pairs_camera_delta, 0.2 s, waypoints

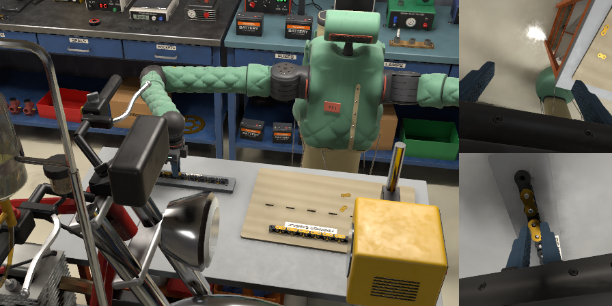R -191 66 2057, 1 79 61, 19 -60 78, 15. L 819 -11 1757, 1 80 61, -99 -7 11, 110. Base. Camera 1342, -1 -80 -60

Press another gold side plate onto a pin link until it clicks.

R: position x=+0 y=+2 z=+1 rotation rx=-0.1 ry=-0.4 rz=-0.3 grip=-15 | L: position x=+0 y=+0 z=+0 rotation rx=+0.0 ry=+0.0 rz=+0.0 | base forward=+0 left=+1 turn_left=+0.0
